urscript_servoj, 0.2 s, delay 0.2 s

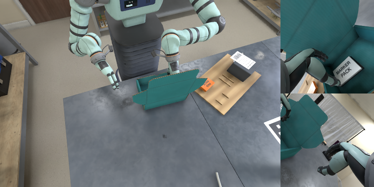R joints 5 28 1 142 42 -81 38, 444 -238 932, 46 8 -88, 87 17 47, 40, tips 12 13 104, 18 66 105, 3 65 105. L joints 62 32 -60 112 65 -118 114, 480 42 865, 1 7 -100, -100 5 -1, 70, tips 13 3 105, 18 -80 105, 3 -80 105. Torso joints 227. Base. Camera 811 -233 1483, -45 14 -88, 33 94 -2
servoj([0.0870, 0.4826, 0.0094, 2.4753, 0.7377, -1.4161, 0.6635]) # right
rq_move(128) # right
set_thumb([0.012, 0.013, 0.104]) # right
set_index([0.018, 0.066, 0.105]) # right
set_middle([0.003, 0.065, 0.105]) # right
servoj([1.0766, 0.5666, -1.0556, 1.9574, 1.1378, -2.0548, 1.9869]) # left
rq_move(33) # left
set_thumb([0.013, 0.003, 0.105]) # left
set_index([0.018, -0.080, 0.105]) # left
set_middle([0.003, -0.080, 0.105]) # left
set_torso([0.227])
set_base([0.000, 0.000, 0.0000])

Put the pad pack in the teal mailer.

rq_move(127) # right
set_middle([0.004, 0.065, 0.105]) # right
servoj([1.0235, 0.7479, -0.9954, 2.0671, 1.1990, -2.0608, 2.0126]) # left
set_thumb([0.013, 0.002, 0.105]) # left
set_index([0.018, -0.081, 0.105]) # left
